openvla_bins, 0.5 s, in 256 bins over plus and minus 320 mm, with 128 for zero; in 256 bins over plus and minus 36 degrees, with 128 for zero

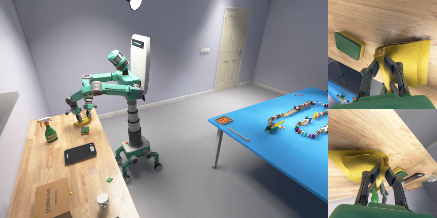R -744 87 1758, 2 100 -8, 75 -7 -65, 8. L -794 120 1697, 28 93 24, -76 6 65, 9. Base. Camera 1103, 0 -89 -46

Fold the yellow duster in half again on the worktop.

131 128 125 97 148 91 9 132 128 125 97 147 90 9 128 128 128
